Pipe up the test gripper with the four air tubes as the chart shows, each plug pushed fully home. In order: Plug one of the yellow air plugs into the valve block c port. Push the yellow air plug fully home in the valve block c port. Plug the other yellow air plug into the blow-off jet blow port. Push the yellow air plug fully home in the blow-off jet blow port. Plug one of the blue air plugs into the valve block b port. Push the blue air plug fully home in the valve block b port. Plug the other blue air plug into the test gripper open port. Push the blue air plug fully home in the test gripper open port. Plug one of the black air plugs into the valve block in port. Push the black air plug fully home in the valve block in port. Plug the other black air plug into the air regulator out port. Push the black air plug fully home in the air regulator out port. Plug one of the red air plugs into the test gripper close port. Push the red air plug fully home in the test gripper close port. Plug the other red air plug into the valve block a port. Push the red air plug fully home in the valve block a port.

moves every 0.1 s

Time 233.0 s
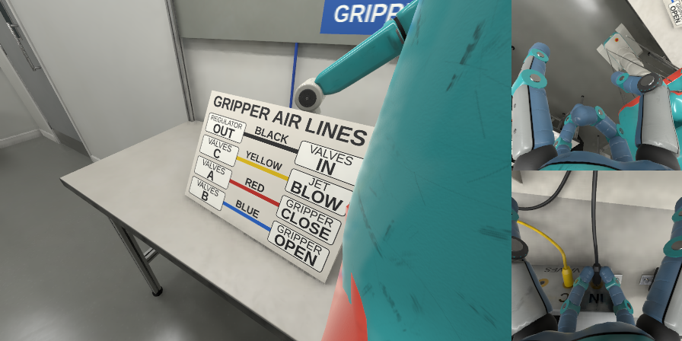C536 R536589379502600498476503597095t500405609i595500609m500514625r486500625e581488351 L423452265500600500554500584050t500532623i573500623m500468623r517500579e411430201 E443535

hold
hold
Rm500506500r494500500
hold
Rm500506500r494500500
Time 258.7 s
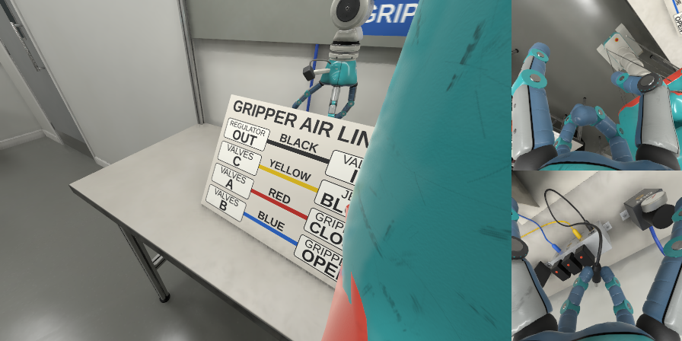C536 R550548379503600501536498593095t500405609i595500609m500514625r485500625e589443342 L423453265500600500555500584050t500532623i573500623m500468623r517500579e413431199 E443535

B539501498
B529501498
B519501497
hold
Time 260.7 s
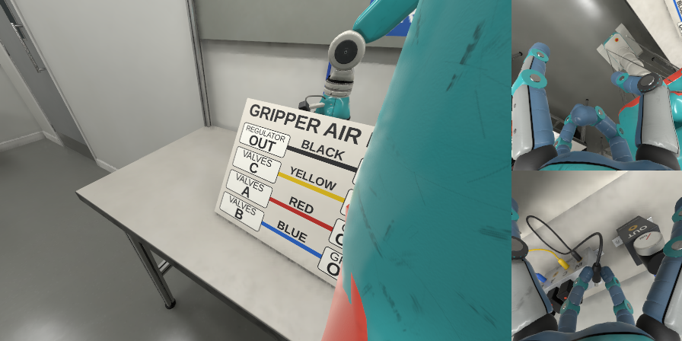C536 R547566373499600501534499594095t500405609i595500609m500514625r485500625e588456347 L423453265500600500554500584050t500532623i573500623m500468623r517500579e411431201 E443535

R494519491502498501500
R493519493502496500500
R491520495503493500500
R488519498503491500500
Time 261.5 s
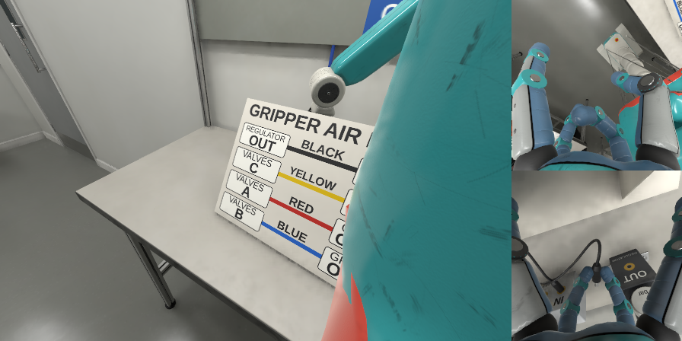C536 R537582371498600508512492599095t500405609i595500609m500514625r485500625e587476350 L423453265500600500554500584050t500532623i573500623m500468623r517500579e411431201 E443535

R490507504502489500500
R490506505502489500500
R491505505502489500500
R492504505502489500500
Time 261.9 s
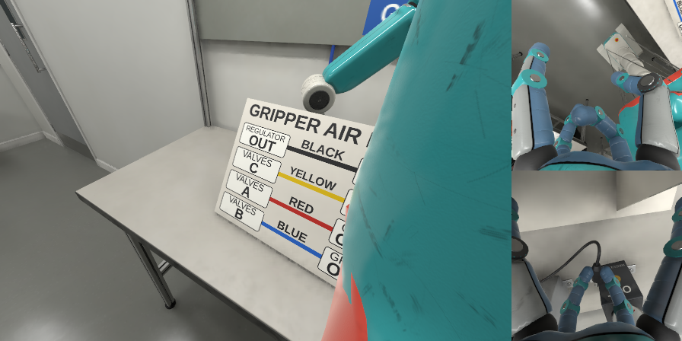C536 R532585374496599510496489599095t500405609i595500609m500514625r485500625e584481350 L423453265500600500554500584050t500532623i573500623m500468623r517500579e411431201 E443535

R493504505503489500500
R494504504503489500500
R495503504503490500500
R496502504502492500500
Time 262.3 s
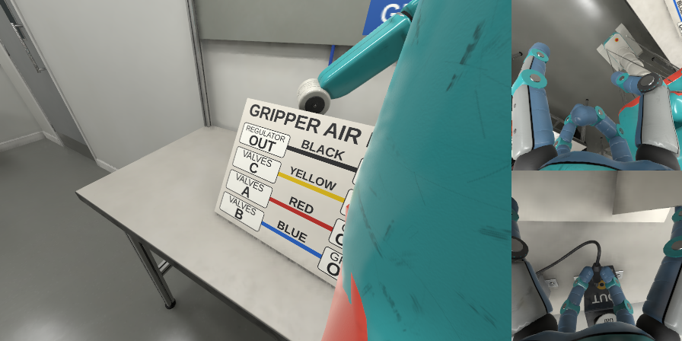C536 R530587376495599514480485597095t500405609i595500609m500514625r485500625e583484351 L423453265500600500554500584050t500532623i573500623m500468623r517500579e411431201 E443535

R498500502501494500500
hold
hold
hold
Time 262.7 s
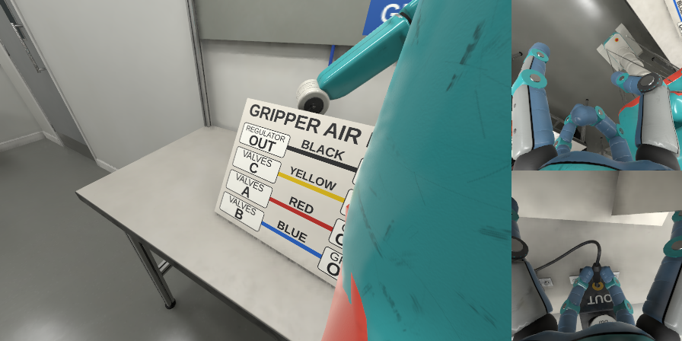C536 R529588376494599514476485596095t500405609i595500609m500514625r485500625e582485351 L423453265500600500554500584050t500532623i573500623m500468623r517500579e411431201 E443535

R501500501
R501501503
R501501504
R501500504501500499500
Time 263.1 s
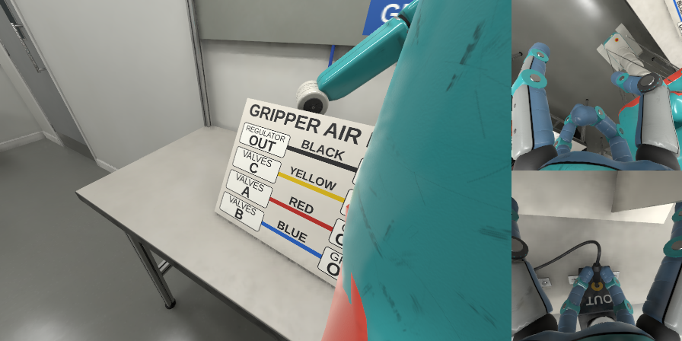C536 R530589378494599514477485596095t500405609i595500609m500514625r485500625e582486351 L423453265500600500554500584050t500532623i573500623m500468623r517500579e411431201 E443535

R501500503
R501500503
hold
hold
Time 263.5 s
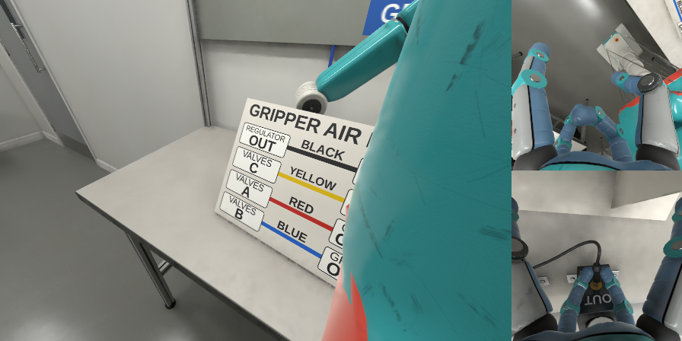C536 R530589379495599515476484596095t500405609i595500609m500514625r485500625e582487351 L423453265500600500554500584050t500532623i573500623m500468623r517500579e411431201 E443535

hold
hold
hold
R500498499
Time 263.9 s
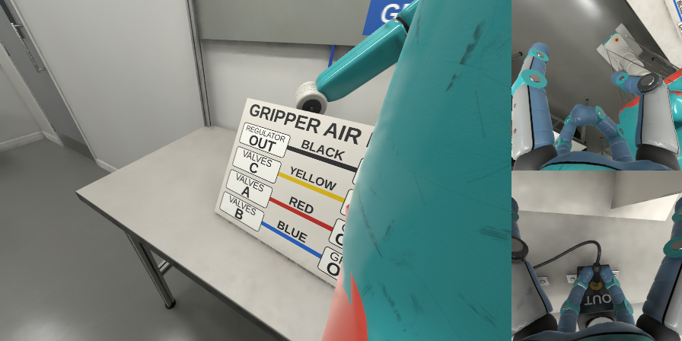C536 R530589379495599515476484596095t500405609i595500609m500514625r485500625e582487351 L423453265500600500554500584050t500532623i573500623m500468623r517500579e411431201 E443535

hold
hold
hold
R501499500
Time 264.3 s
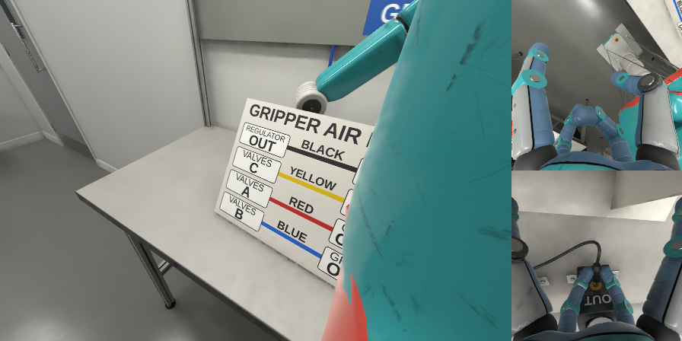C536 R530589379495599515476484596095t500405609i595500609m500514625r485500625e582487351 L423453265500600500554500584050t500532623i573500623m500468623r517500579e411431201 E443535

R502500501
R502501501
R502501501
hold
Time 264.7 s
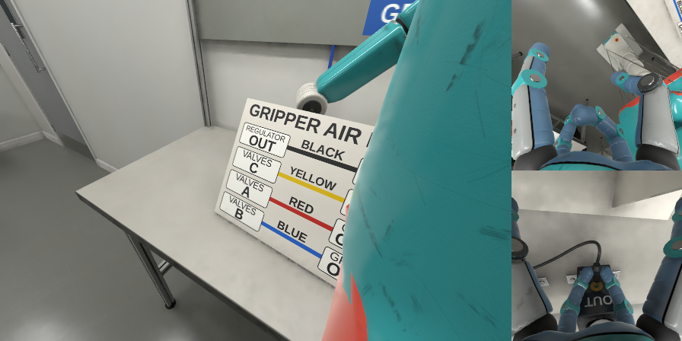C536 R530590379495599515476484596095t500405609i595500609m500514625r485500625e582487351 L423453265500600500554500584050t500532623i573500623m500468623r517500579e411431201 E443535

hold
hold
R501497500
hold
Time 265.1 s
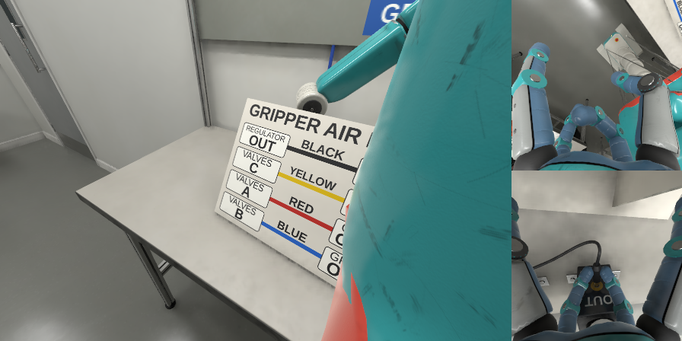C536 R530590379495599515476484596095t500405609i595500609m500514625r485500625e582487351 L423453265500600500554500584050t500532623i573500623m500468623r517500579e411431201 E443535

R501497500
hold
R501498501
R502498502
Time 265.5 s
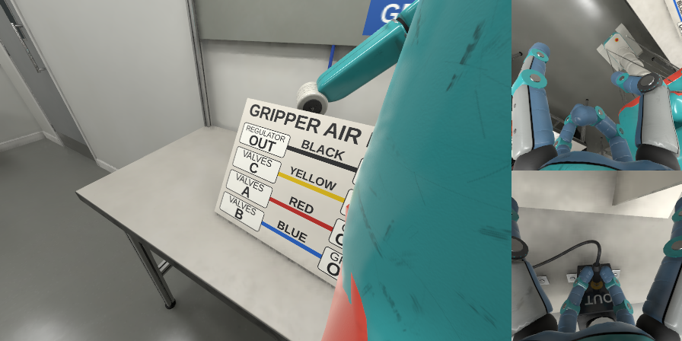C536 R531590380495599515476485596095t500405609i595500609m500514625r485500625e582487351 L423453265500600500554500584050t500532623i573500623m500468623r517500579e411431201 E443535

hold
hold
hold
R501499501
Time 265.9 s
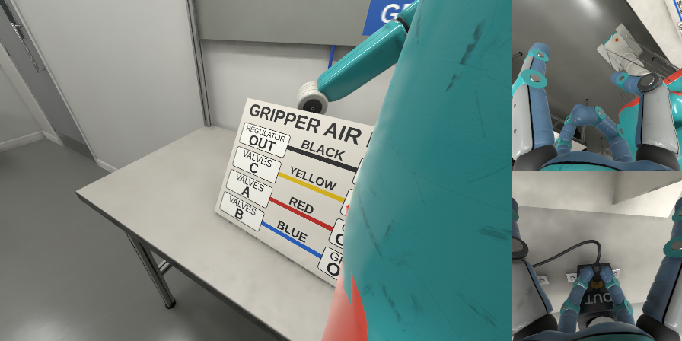C536 R531590380495599515476485596095t500405609i595500609m500514625r486500625e582487351 L423453265500600500554500584050t500532623i573500623m500468623r517500579e411431201 E443535

R502499502
R502499502
R503498503
R503499503
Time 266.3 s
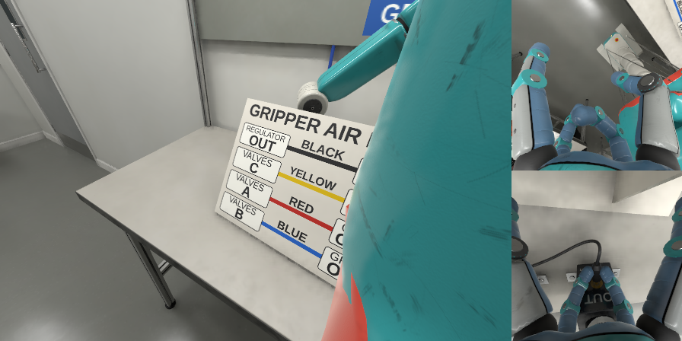C536 R531590380495599515476485596095t500405609i595500609m500514625r486500625e582487351 L423453265500600500554500584050t500532623i573500623m500468623r517500579e411431201 E443535

R503499504
hold
hold
hold
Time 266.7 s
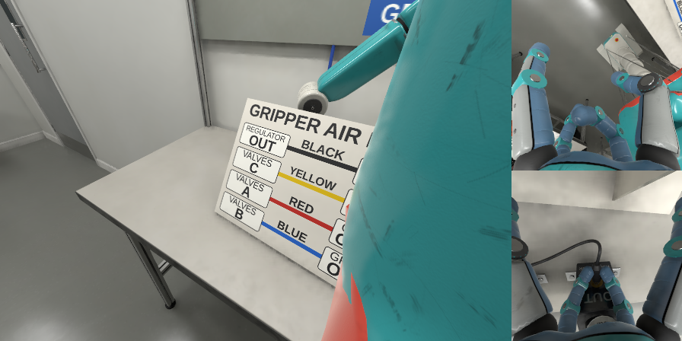C536 R531590381495599515476485596095t500405609i595500609m500514625r486500625e582487351 L423453265500600500554500584050t500532623i573500623m500468623r517500579e411431201 E443535

hold
hold
R501498500
R500498498
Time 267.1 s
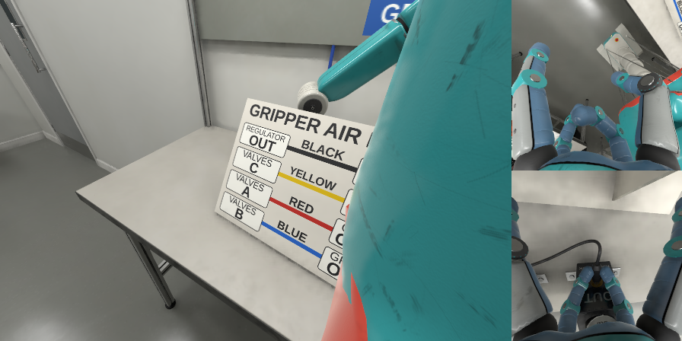C536 R531590381495599515477484596095t500405609i595500609m500514625r486500625e582487351 L423453265500600500554500584050t500532623i573500623m500468623r517500579e411431201 E443535

hold
hold
hold
Rm500506500r494500500
